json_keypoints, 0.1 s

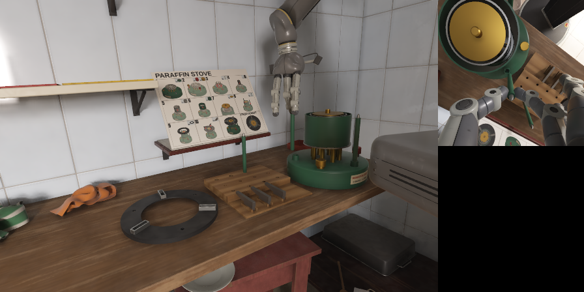R 566 122 258, -9 -7 -99, -78 62 2, 7, tips 0 -16 175, 30 95 176, 0 14 177, -30 94 176. Base. Camera -228 487 355, 96 -12 -25, -14 -99 -6
{"arm": {"points": [576.0, 129.9, 377.0, 576.4, 113.2, 257.4, 555.1, 130.2, 258.1], "thumb": [0.0, -16.3, 174.9], "index": [30.3, 94.6, 176.5], "middle": [0.0, 14.2, 177.4], "ring": [-30.3, 94.5, 175.9]}, "base": [0.0, 0.0, 0.000]}

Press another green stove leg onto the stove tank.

{"arm": {"points": [576.9, 118.8, 373.2, 574.2, 104.0, 253.8, 558.6, 116.5, 254.2], "thumb": [0.0, 2.9, 166.0], "index": [30.3, 94.5, 176.5], "middle": [0.0, -15.8, 162.3], "ring": [-30.3, 94.5, 175.8]}, "base": [-0.1, 0.0, 0.000]}
